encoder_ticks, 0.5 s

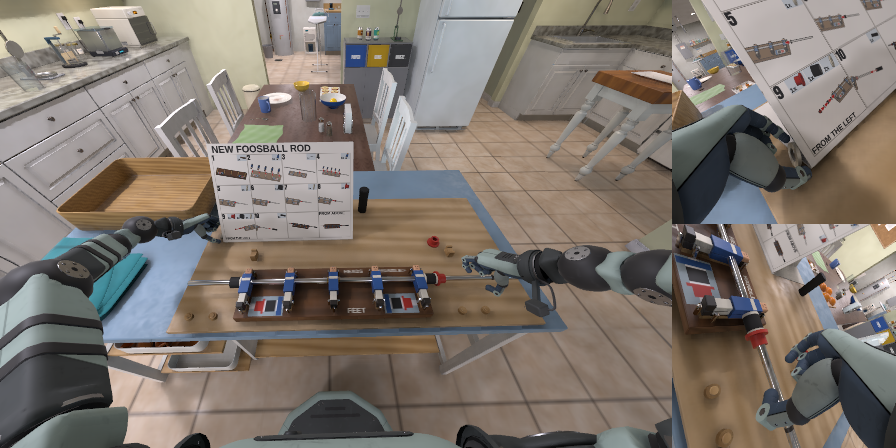R joints 170 31 -36 130 -18 -12 -69, 386 -340 933, -1 0 -100, 86 50 -1, 24, tips 14 14 91, 14 65 92, 5 36 62, -8 34 55. L joints 97 44 14 45 -48 -37 -15, 612 361 853, -1 -55 -84, -95 25 -16, 23, tips 13 -15 105, 13 -64 105, 5 -36 62, -8 -34 56. Torso joints 679. Base. Camera 134 -1 1411, 68 -2 -74, -2 -100 0
3977,2395,1643,3524,1843,1915,1262,24,14,14,91,14,65,92,5,36,62,-8,34,55,3147,2550,2210,2566,1503,1629,1876,23,13,-15,105,13,-64,105,5,-36,62,-8,-34,56,679,0,0,2048

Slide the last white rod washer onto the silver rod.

3977,2395,1643,3525,1843,1915,1262,24,14,14,91,14,65,91,5,36,62,-8,34,55,3144,2548,2213,2562,1505,1628,1876,22,13,-16,105,12,-63,105,5,-37,62,-8,-34,56,679,0,0,2048
